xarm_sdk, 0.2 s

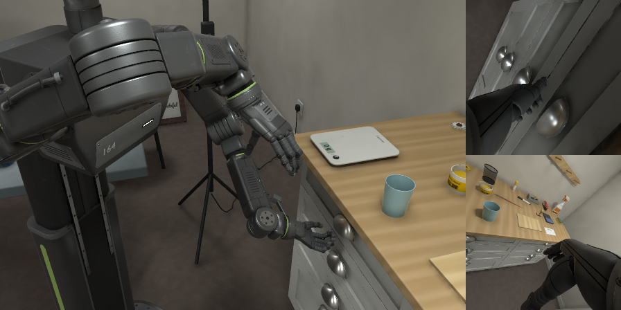R 405 70 392, 0 0 -100, 100 0 0, 81, tips 13 -10 103, 18 89 104, 3 89 105, -11 90 102, -24 88 86. L 478 349 33, 82 48 30, -19 -27 94, 0, tips 54 -80 67, 20 -68 89, 4 -71 93, -11 -66 89, -27 -58 77. Camera 676 -564 848, -41 73 -55, 87 49 0
right.set_servo_cartesian([405.0, 70.5, 392.1, -179.9, 0.1, 90.0])
right.set_gripper_position(850)
right.move_thumb(12.5, -10.3, 103.3)
right.move_index(17.8, 89.0, 104.3)
right.move_middle(3.3, 89.5, 105.3)
right.move_ring(-10.6, 89.9, 102.2)
right.move_little(-23.7, 87.8, 85.8)
left.set_servo_cartesian([478.2, 349.4, 32.8, 72.1, -7.7, 122.5])
left.set_gripper_position(0)
left.move_thumb(54.2, -80.3, 66.9)
left.move_index(19.6, -67.6, 88.5)
left.move_middle(4.1, -70.6, 93.4)
left.move_ring(-11.2, -66.2, 89.1)
left.move_little(-26.6, -57.6, 76.6)

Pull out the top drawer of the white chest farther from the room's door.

right.set_servo_cartesian([405.0, 70.5, 392.1, -179.9, 0.0, 90.0])
left.set_servo_cartesian([491.1, 361.6, 34.7, 72.2, -7.6, 122.4])
left.move_thumb(54.6, -80.3, 66.8)
left.move_index(18.9, -67.6, 88.7)
left.move_middle(4.1, -70.5, 93.3)
left.move_ring(-11.3, -66.7, 89.4)
left.move_little(-26.9, -57.9, 77.1)
